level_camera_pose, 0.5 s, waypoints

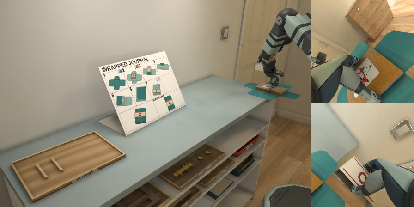R 702 418 1566, 0 100 0, -68 0 73, 44, tips 13 10 104, 17 71 105, 4 62 105, -10 65 102. L 709 521 1411, 0 100 1, -73 0 -69, 81, tips 14 18 99, 18 -96 101, 4 -95 102, -10 -96 99. Base. Camera 1397, 0 40 91, 100 0 0
R675605642500600500432500573044t500500500i500500500m500500500r500500500 L677630603500600501427500431081t500500500i500500500m500500500r500500500 B500500500

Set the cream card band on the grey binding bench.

R662607645499600499430500571029t500506500i500499500m500497500r500499500 Lt500480505i499516505m500507501r501500500
